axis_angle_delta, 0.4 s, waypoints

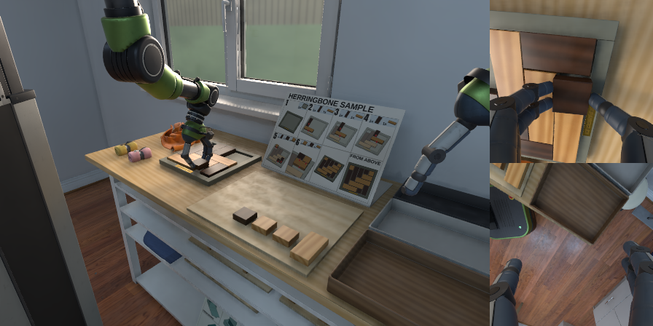R 659 -69 1074, 0 0 -100, 100 0 0, 126, tips 0 -75 146, 12 74 147, -12 74 147. L 159 521 836, 7 8 -99, -61 -79 -10, 43, tips 0 30 145, 12 -30 146, -12 -30 146. Base. Camera 384 -430 1269, -6 91 -42, 100 6 -1

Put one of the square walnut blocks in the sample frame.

right position: 0.0 0.0 0.0
left position: 0.0 -0.1 -0.7; rotation: 0.82 -0.57 0.10 2.1; gripper: 2.8; thumb: 0.0 -1.0 -0.2; index: 0.0 0.7 -0.2; middle: 0.0 0.8 -0.2
base: 0.0 0.0 0.0
